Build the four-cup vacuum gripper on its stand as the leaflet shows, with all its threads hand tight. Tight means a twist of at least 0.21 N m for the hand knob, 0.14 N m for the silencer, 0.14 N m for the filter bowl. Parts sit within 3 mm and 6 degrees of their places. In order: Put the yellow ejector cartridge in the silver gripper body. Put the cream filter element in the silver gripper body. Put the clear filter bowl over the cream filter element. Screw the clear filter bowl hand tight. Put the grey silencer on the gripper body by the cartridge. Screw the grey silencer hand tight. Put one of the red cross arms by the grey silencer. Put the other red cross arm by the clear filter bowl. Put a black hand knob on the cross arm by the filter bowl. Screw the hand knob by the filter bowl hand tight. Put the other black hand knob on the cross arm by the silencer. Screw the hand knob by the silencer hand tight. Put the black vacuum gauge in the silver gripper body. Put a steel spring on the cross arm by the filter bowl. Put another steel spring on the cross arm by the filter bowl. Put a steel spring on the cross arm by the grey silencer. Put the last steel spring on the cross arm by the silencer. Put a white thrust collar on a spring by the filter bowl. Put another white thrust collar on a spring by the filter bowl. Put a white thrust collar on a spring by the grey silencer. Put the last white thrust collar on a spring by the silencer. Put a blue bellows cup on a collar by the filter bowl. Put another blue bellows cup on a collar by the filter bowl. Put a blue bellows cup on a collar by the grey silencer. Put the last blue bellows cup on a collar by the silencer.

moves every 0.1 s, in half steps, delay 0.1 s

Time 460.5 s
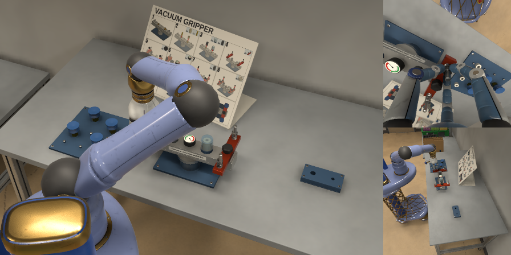C543 R470753512501600501408501539012t500486646i512507646m487507646e504663442

R498504501
R500504500
R500504500
R500504500
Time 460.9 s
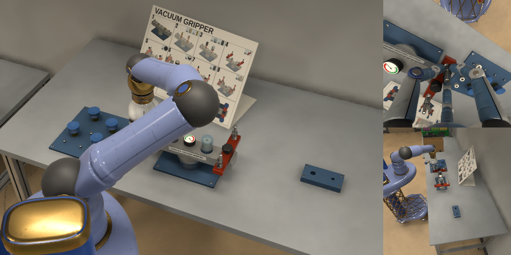C543 R469754512501600501408501539012t500486646i512507646m487507646e504664442

R500504500
R500500500
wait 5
Rt500505498i491495496m508497496
Rt500502499i497498498m503499498
Rt500499500i501500500m499500500
Rt500499500i501501500m499501500
Rt500498500i501501500m499501500
Rt500498500i502501500m498501500
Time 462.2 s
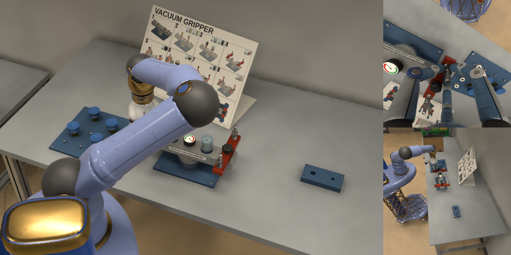C543 R469754512501600501408501539016t500484646i514508646m486508646e504664442

Rt500498500m498501500
hold
R500498500t500498500i502501500
R500492500m499501500
R500486500
R500478500i501501500
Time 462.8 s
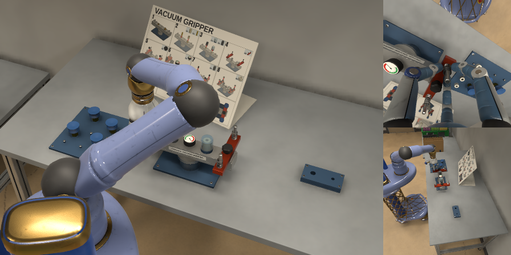C543 R469754512501600501408501539021t500481646i516509646m484509646e504663442

R499470498t500499501m499501501
R500460500
R500456500
R500470500
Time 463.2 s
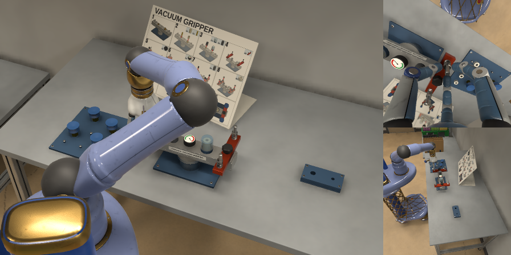C543 R469747512501600501408501539023t500480647i517510646m483510647e502661440

hold
hold
hold
R501490502
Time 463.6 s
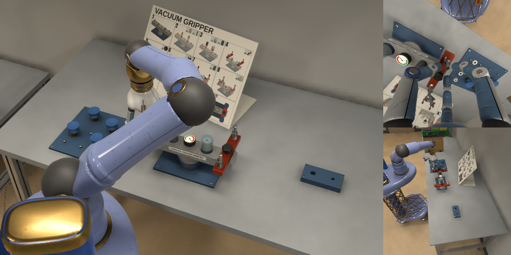C543 R469744512501600501408501539024t500480647i517510646m482510647e502659439

R498480507
R489478526
R480482550t500499500i501501500
R471490571e489510574
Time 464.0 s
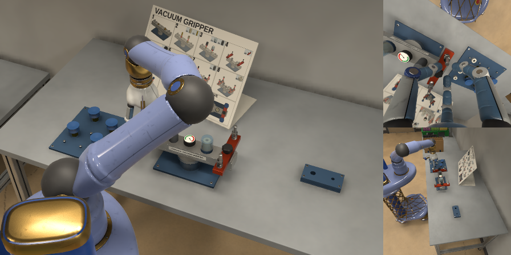C543 R469741514501600501408501539024t500480647i517510646m482510647e500658441

R466498581
R463510586
R466518588t500499500m499500500
R469534583
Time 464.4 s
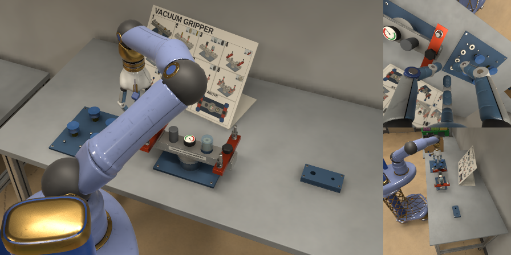C543 R462740531501600500408501539025t500479647i518511646m482510647e497661458

R474548573i501500500
R480562558
R485574546
R487584533
